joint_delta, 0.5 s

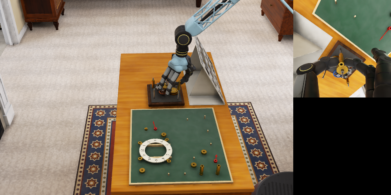R joints 30 49 28 94 -28 43 -37, 765 -125 132, 3 3 -100, 68 73 4, 10, tips 0 -20 158, 30 95 176, 0 13 160, -30 97 176. Torso joints 605. Camera 600 1388 1205, 17 -78 -61, -98 -21 -1

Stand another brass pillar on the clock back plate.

R499503498501499496501490t500503499i500499500m500495497r500500500
